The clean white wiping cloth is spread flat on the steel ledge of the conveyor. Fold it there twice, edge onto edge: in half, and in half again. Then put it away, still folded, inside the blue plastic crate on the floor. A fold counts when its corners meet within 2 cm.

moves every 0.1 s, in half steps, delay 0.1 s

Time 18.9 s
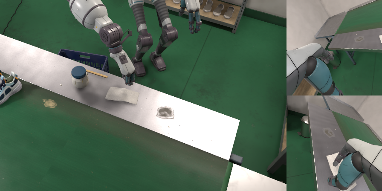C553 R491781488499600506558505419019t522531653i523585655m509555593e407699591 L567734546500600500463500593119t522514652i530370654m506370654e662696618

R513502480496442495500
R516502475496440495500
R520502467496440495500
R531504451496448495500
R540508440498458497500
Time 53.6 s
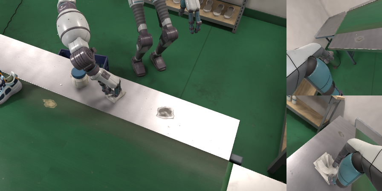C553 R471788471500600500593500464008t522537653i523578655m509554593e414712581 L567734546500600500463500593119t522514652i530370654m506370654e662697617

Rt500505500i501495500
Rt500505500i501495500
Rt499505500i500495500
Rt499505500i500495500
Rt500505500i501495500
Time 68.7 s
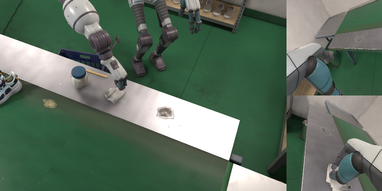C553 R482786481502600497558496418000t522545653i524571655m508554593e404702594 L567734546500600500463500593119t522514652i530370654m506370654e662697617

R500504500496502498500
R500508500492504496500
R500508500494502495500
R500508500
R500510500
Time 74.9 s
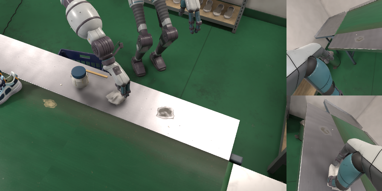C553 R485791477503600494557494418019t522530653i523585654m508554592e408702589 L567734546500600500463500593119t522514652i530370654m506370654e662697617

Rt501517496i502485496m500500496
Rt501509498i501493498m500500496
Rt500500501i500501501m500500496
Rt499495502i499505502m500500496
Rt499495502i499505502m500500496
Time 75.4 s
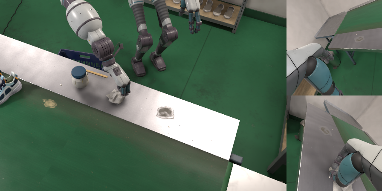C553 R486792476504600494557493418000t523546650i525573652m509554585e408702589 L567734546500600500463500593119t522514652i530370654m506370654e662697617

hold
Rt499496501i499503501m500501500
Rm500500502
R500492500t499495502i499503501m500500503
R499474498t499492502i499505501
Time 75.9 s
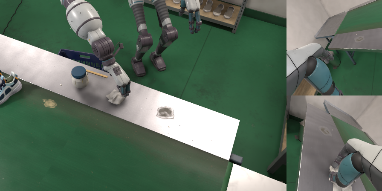C553 R486791476504600494557493418005t521541652i523578654m509554584e408702589 L567734546500600500463500593119t522514652i530370654m506370654e662697617

R501456502500496500500t500491501i499507501m500500503
R506444508501488502500t500492500i499506500
R510450510504480505500m500500503
R513464510505476504500m500500503
R512482509504482502500m500500503
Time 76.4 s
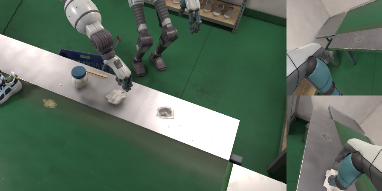C553 R488779478503600496567495426019t521531653i522586655m509554589e407700590 L567734546500600500463500593119t522514652i530370654m506370654e662697617

R502494503503492500500m500500503
Rm500500503
hold
hold
Lt508495502i500496499m500499500
Lt545468501i502482492m500489498
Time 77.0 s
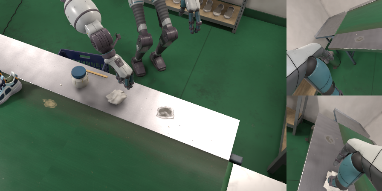C553 R488778479503600497570496428019t521530653i522586655m509554592e408701590 L567734546500600500463500593119t522513652i530370654m506370654e662697617

Lt571431484i504470484m500472494
Lt561402459i506464475m500451479
Lt512396443i506471475m501456475
Lt479425455m501479485
Lt477465479i501495495m500490490
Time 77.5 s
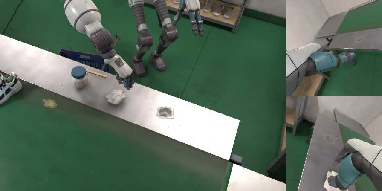C553 R488778479503600497570496428019t521530653i522586655m509554592e408701590 L567734546500600500463500593054t596396606i537327625m506316632e662697617

Lt488491496i498506506m500498498
Lt496510509i491531525m499524516
Lt491527515i488569534m499591523
Lt478543513i491593524m501623481
Lt463552499i498581506m503594445
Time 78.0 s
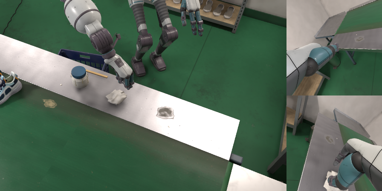C553 R488778479503600497570496428019t521530653i522586655m509554592e408701590 L567734546500600500463500593000t570394608i526376655m505379654e662697617

Lt466543491i502545496m502539447
Lt478526491i501516496m501507476
Lt488510494i501505498m501501493
Li501507498
R496500495501508502500t500503500i500497500 L482506493496506501500t498502499m500500499
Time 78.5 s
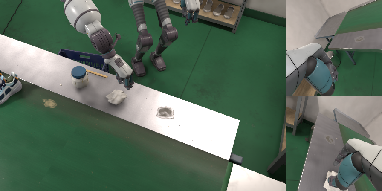C553 R488778479503600497570496428019t521530653i522586655m509554592e408701590 L567734546500600500463500593000t532444601i526438654m508446594e662697617

R489500488501520502500t501504500i501496500 L452514483491514502500t499501499i500501500
R484500485503530500500t500504500i500496500 L430524473486520501500e470516473
R482502483503534500500t500504500i500496500 L418530464481526502500i499499500e467520473
R484502482503534500500i500496500 L414534460480528503500e470530473
R484502482503536500500t500503500i500496500 L416538458478528504500e470538473
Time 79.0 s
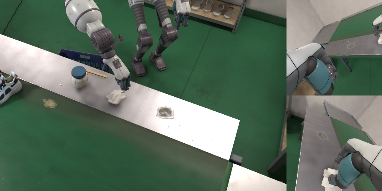C553 R484778475502600500551499414012t521536653i523581655m509554592e409696589 L551739539499599489480510597000t530446600i526440654m508446593e654702610

R484502482503536500500t500501500 L419540456478528504500e471544475
R484504485504534502500t501509498i502491498m500500498 L422546456479528506500e469548476
R484502482502534503500t500502500i500499500m500500501 L422546453479528506500e472546479
R485504484502536503500t500504499i500496499m500500499 L425548454478530504500e473550480
R486506485504536502500t500508498i501491498m500500497 L427550453478530504500e474556482
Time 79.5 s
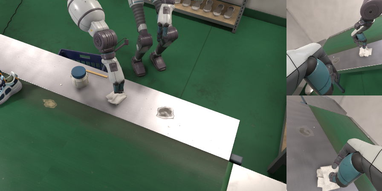C553 R480779471501600502520502402003t522541652i524575654m509554592e414690587 L529750526491596473505528596000t530446600i526441654m508446593e644713604

R486504485503534500500t500498501i500503501m500500501 L430554450479528506500e472560483
R486506485501534502500 L431554449478528507500e472562486
R484510485504536502500 L433558448478528504500e470564487
R488510484504534502500 L435558447478528504500e466564488
R489514486504534502500 L437560447479530506500e466568491
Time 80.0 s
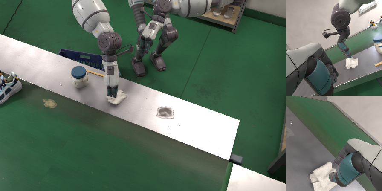C553 R476781467503600505486506401005t522540653i524577655m509554593e421687582 L509765512480589460528545585000t530446600i526441653m508446593e634728599

R488518487504534502500 L443560445479528506500e465570494
R488520487504534502500 L449564443479526506500e461570495
R492518489501532502500 L459558449484522505500
R493514490501526502500 L471546459488518504500
R495508494501516502500 L485530476490510503500
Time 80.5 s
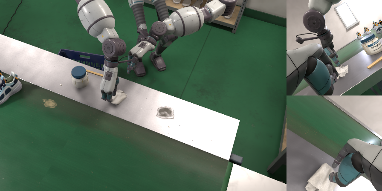C553 R472786463504600507456508410006t522539653i524578655m509554593e429685577 L495780497467582452545558568000t530446600i526441653m508446593e624742597

R496502498501508502500 L496512491494504502500
hold
hold
hold
R502504499
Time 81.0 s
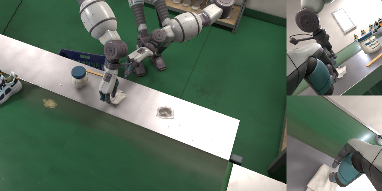C553 R472786463504600508451508413006t522539653i524578655m509554593e431685576 L493782495465580451547560564000t530446600i526441653m508446593e623745597

R502508496
R502510496
R502510496
R502508496
R500510497
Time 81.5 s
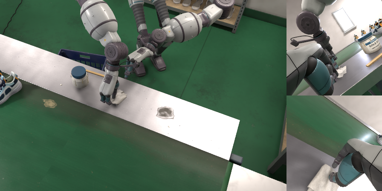C553 R472788462504600508452509413006t522539653i524578655m509554593e432686575 L493782495465580451547561564000t530446600i526441653m508446593e623745597

R499512498
R499512498
R500510500
R500508500
R500500500
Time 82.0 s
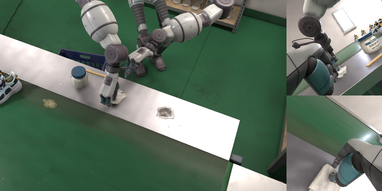C553 R472791462504600507452508413006t522539653i524577655m509554593e432687574 L493782495465580451547561564000t530446600i526441653m508446593e623745597

hold
hold
hold
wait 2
Rt500502500i500498500
Rt500505500i500495500
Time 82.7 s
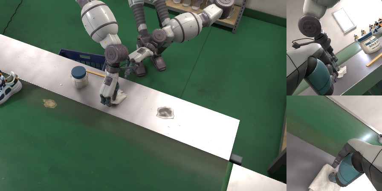C553 R472790462504600507452508413006t522540653i524577655m509554593e433687574 L493782495465580451547561564000t530446600i526441653m508446593e623745597

Ri500494500
Rt500505500i501494500
Rt500504500i501494500
Rt500504500i501494500
Rt500505500i501494500
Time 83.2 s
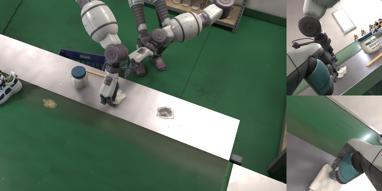C553 R472791462504600508452508413000t522547653i525568656m509554593e433687574 L493782495465580451547561564000t530446600i526441653m508446593e623745597

Rt500505500i501494499
Rt500506499i501493498
Rt500507498i501492498
Rt501516495i503483494m500500497
Rt502524490i504474489m500499496
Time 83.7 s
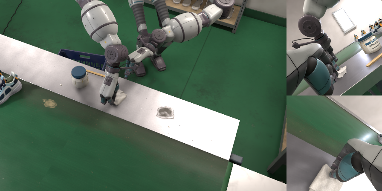C553 R472790462504600508452508413000t522547654i526565655m509554592e433687574 L493782495465580451547561564000t530446600i526441653m508446593e623745597

Rt503529488i505472487m500499496
Ri504473487m500500496
Rt503529489m500500496
Rm500500496
Rm500500496
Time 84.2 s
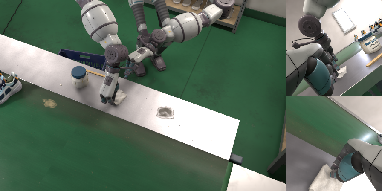C553 R472791462504600508452508413000t520548654i525565655m509553586e433687574 L493782495465580451547561564000t530446600i526441653m508446593e623745597

R501498502t504526490i505473488m500500496
R503490500t503524491i504476490m500500496
R504482499t503522492i504478491m500501497
R506480498t503520493i503479492m500501498
R506482495t502519493i502480492m500502498
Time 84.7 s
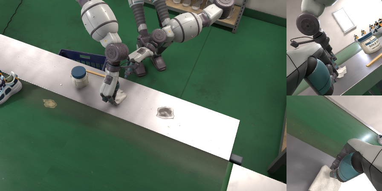C553 R473788462504600508452508413000t520549654i526565655m509554580e432686574 L493782495465580451547561564000t530446600i526441653m508446593e623745597

R505488496t503519494i503481493
Rt503519494
Ri502484494
Rt502519494
hold
Rt503518494
R505492496
R510482490
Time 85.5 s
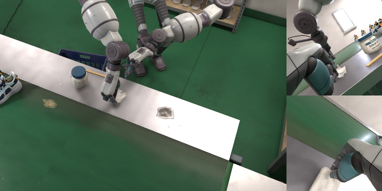C553 R474786461504600508452508413000t519547654i525564655m509556579e433685574 L493782495465580451547561564000t530446600i526441653m508446593e623745597

R516474485 L498500497
R522474483 L494502489
R527478480 L491504484
R530486477 L488506484
R530492477 L488506484
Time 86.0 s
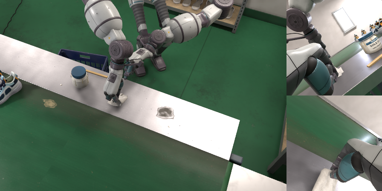C553 R479779456504600508452509413000t519547654i525563655m509556579e440684571 L492783492465580451547561564000t530446600i526441653m508446593e620745596

R529498478 L491506482
R524498485 L488504484
R511500494 L488504484
L490504487
Ri503485494
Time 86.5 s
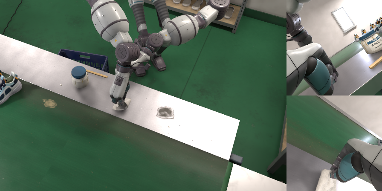C553 R485779452504600508451508413000t519547654i525563655m509556579e445684568 L489784488465580451547561564000t530446600i526441653m508446593e615745595

hold
hold
L500500500
hold
hold
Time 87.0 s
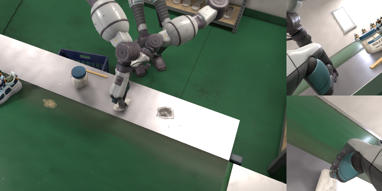C553 R485779452504600507452508413000t520548654i526564655m509556579e445684569 L488784487465580451547561564000t530446600i526441653m508446593e614745595

L496500485500494500500
L493502468501490502500
L491506459501488502500e458506494
L491510454500488500500e454506495
L492512453499492498500e454506495
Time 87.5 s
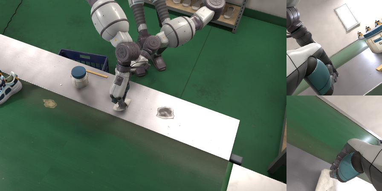C553 R485779452504600507452508413000t520548654i526564655m509556579e445684569 L487785480468580449542560568000t530446600i526441653m508446593e606746594

L495514454e458502497
L499514458498498501500e460504497
L500516467
L500512483
hold
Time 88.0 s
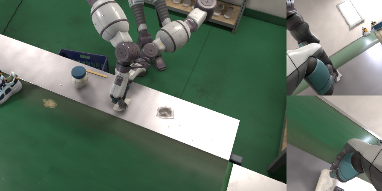C553 R485779452504600507452508413000t520548654i526564655m509556579e445684569 L486789470469580448540561569000t530446600i526441653m508446593e597747593

hold
hold
L500500500
L503502498
L505504496
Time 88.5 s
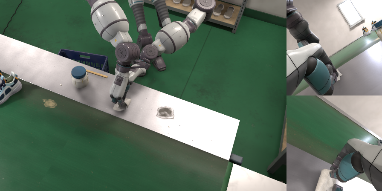C553 R485779452504600507452508413000t520548654i526564655m509556579e445684569 L486790469469579448540561569000t530446600i526441653m508446593e597747593

L505506496
L503508498
L502510499
L502510499
L500508500
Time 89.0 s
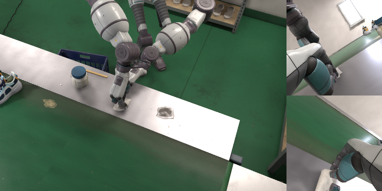C553 R485779452504600507452508413000t520548654i526564655m509556579e445684569 L487792469469579448540561569000t530446600i526441653m508446593e596749594

L500508500
L500508500
L500500500i500499500
hold
hold
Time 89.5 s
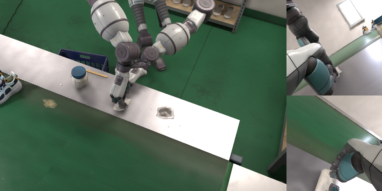C553 R485779452504600507452508413000t520548654i526564655m509556579e445684569 L487792469469579448540561569000t530446600i526440654m508446593e596749594

L500500500
hold
Li500498501
L500502500
L500504500i500499500
R506496498t502516495 L500506500
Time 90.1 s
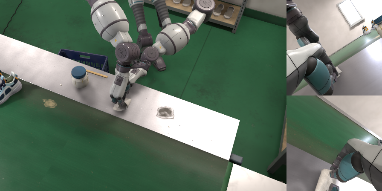C553 R485779452504600507452508413000t520548654i526564655m509556579e445684569 L487792469469579448540561569000t530446600i526439654m508446593e596750594

R518492491 Li499501500
R528490484 Li499500500
R532492483i501485494 Li500501500
R532496483
R535502483t503516495 Li500503499
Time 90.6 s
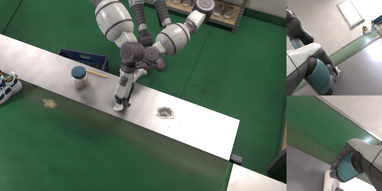C553 R492776449504600508451508413000t519548654i525565655m509556579e452684566 L487792469469579448540561569000t530445600i525438654m508446593e596750594

R535506483e522524483
R536510485e520528483 Li500503499
R530518487e522522486 Li500503499
R530518487e525518486 L499504498
R523516490e516520488 Li500504499
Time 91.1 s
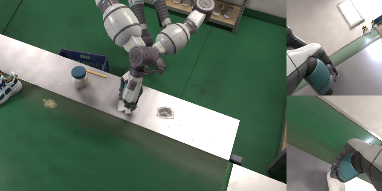C553 R501779445503600508451508413000t519548654i525565655m509556579e458690561 L487792469469579448540561569000t530445600i526439654m508446593e596750594

Re504512495
hold
hold
R502500499 Li501504498
Li501505498
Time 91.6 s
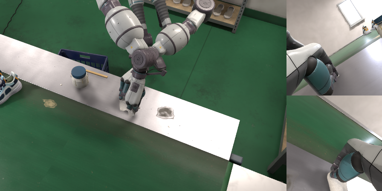C553 R502780445503600507452508413000t519548654i525565655m509556579e459691561 L487792469469579447540561569000t530445600i526439654m508446593e596750594

hold
R500502497
hold
Li501506498
hold
hold
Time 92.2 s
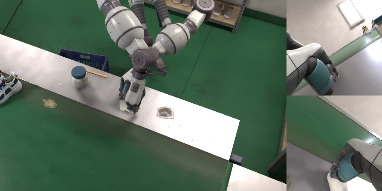C553 R502780444503600507452508413000t519548654i525565655m509556579e459692561 L487792469469579447540561569000t530445600i526441653m508446593e596750594

R495498504500514497500 L495506504i500504498
R492498509502528493500 L491506504
R491496512504532492500t504515496i503485495 L491506504
R493496510502532493500 L488506504i501506498
R493496510504532495500e505506496 L488504504i501507498
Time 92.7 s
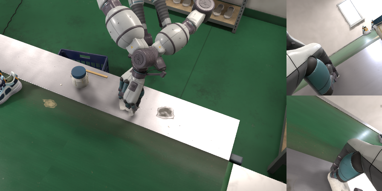C553 R501780446510599507436512424000t520548654i526565655m509556579e460691561 L486792469469579447539561569000t530445600i526441653m508446593e596750594

R491498512505534494500e499516496 L488506504i501506498
R490500510504534492500e498514497 L490506503i500502499
R490498510502532493500i501486495e502506496 L488506504
R491496512504532495500 L490506503i500503498
R494496512505532494500 L491506504i500502499
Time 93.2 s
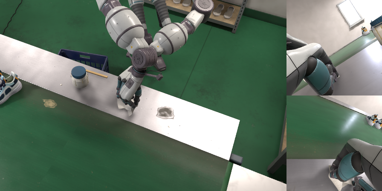C553 R499779450518598505417518447000t520548654i526564655m509556579e459693560 L483792471469579448540561569000t530445600i526442653m508446593e594751594

R493496510505532494500t503515495 L491506504
R491498512504532495500 L490506503i500503499
R491498512502532493500 L490506503i501505498
R491496512502532493500 L491506504i501506498
R491496512505532494500 L491506504i501506497
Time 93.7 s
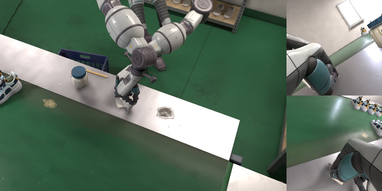C553 R497777453525597501406525475000t519547654i525564655m509556579e460693560 L481792472469579448539561569000t530445600i526443652m508446593e593752594

R491496512505532494500 L490506503i501507497
R491498512505532494500 L490508503
R491498512504532492500 L488508504i501505498
R493498510502532493500 L488508504i501505497
R491498512504532495500 L488508504i501506497
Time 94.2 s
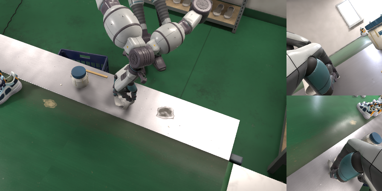C553 R495776456531595495405532505000t519547654i525564655m509556579e459693560 L479792473469579448540561569000t530445600i527446651m508446593e592752594

R492498513505532494500 L489508506
R493498510504530492500 L491508504i501505498
R496498505502518496500 L491508502i501505498
Li501505498
hold
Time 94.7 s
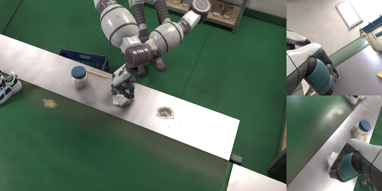C553 R494775459534593489411536528000t519547654i525564655m509556579e458693561 L477792474469579448540561569000t530445600i528449650m508446593e591752594

L500508500
hold
R499502498
hold
R500502497500496500500
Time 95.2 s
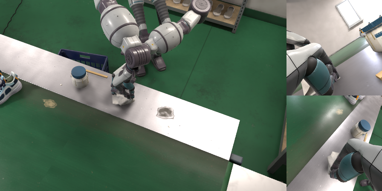C553 R494775459534594489411535528000t519547654i525564655m509556579e458693561 L477792474469579448540561569000t530446600i528449650m508446593e591752594

R500502497500484503500
R500502497499474506500
R502502496498468507500
R502502493495466506500 Li500504498
R502504493495466506500
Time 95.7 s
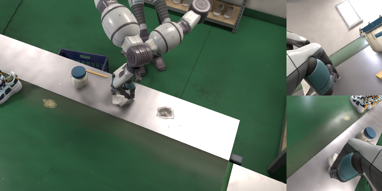C553 R494775458531595495406532508000t519547654i525564655m509556579e458692561 L477792474469579448540561569000t530446600i528449650m508446593e591752595

R502506496498466507500
R504506495498464507500
R502506493495464506500
R502506493495466506500
R502506493498466507500e485506504
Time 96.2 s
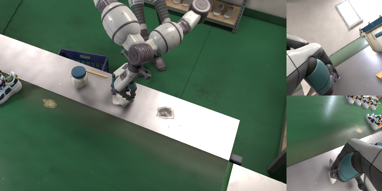C553 R495777457525597502407525472000t519547654i525564655m509556579e454690563 L477792474469579448540561569000t530446600i527448650m508446593e591752595

R505508494498466507500
R504510492495466506500
R504508492495466506500
R504510495496466505500
R505512494496466505500
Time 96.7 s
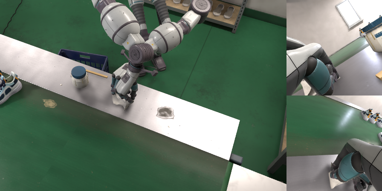C553 R496779456517598507420518443000t519547654i525564655m509556579e451691564 L477792474469579448540561569000t530446600i527448650m508446593e591752594

R506514491496466505500
R506516491496466508500
R507520492496466508500
R510522493496464505500
R510524490496466505500
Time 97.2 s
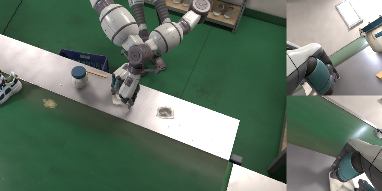C553 R497783454508599508440511421000t518547654i525564655m509556579e449692564 L477792474469579448540561569000t530446600i527448650m508446593e591752594

R508524491496468505500
R508522491498472504500
R504512495498486501500 L499508498
hold
R500502500499500498500 Li500503498
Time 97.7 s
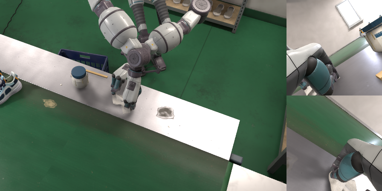C553 R499787453502600508459508409000t518547654i525564655m509556579e447694564 L477792474469579448540561569000t530446600i527449650m508446593e591752594

hold
R500502497
Li501504498
hold
Li501505498
Li501506498
